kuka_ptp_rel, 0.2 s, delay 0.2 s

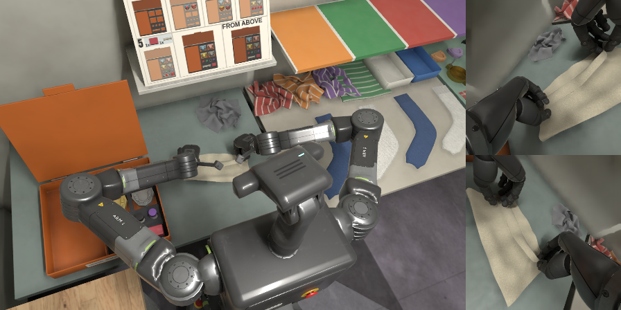R joints 87 43 -101 121 -135 66 -107, 441 -104 830, -7 -2 -100, 96 28 -7, 0, tips 15 40 123, 21 55 125, 4 55 125, -13 49 122, -28 52 109. L joints 94 37 -111 116 40 -58 79, 467 75 824, 2 -1 -100, -94 34 -2, 9, tips 15 -33 124, 21 -57 125, 4 -57 125, -12 -58 122, -27 -60 110. Torso joints 250. Base. Camera -114 215 1901, 46 -23 -86, -34 -94 7

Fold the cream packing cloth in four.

R: PTP_REL {A1 0.08, A2 -0.49, A3 -0.80, A4 -0.18, A5 -0.60, A6 0.33, A7 1.82}
L: PTP_REL {A1 -0.58, A2 -0.08, A3 -0.18, A4 -0.32, A5 -0.64, A6 0.25, A7 0.19}
L: GRIP(0.1)
L: SET_thumb({thumb_x 0.5, thumb_y -7.0, thumb_z -2.4})
L: SET_index({index_x 0.0, index_y 4.2, index_z -1.8})
L: SET_middle({middle_x 0.0, middle_y 2.3, middle_z -0.6})
L: SET_ring({ring_x 0.0, ring_y 3.0, ring_z 0.0})
L: SET_little({little_x 0.0, little_y 3.5, little_z 0.0})
SET_torso({t1 1.2})
